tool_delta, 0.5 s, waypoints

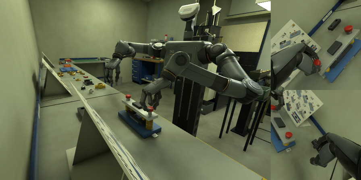R -127 196 778, 0 100 -1, -53 -1 -85, 35, tips 16 21 124, 26 73 125, 6 73 124, -13 40 67. L 72 247 523, 0 100 0, 95 0 32, 20, tips 17 -30 123, 25 -66 124, 6 -66 124, -13 -42 56. Base. Camera 1232, 1 31 95, 100 -2 0

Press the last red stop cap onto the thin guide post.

R500500500500500500501t500500500i500501500m500501500r500500500 L500500510500500500483t504465484i499518494m500518492r500500501 B500500500
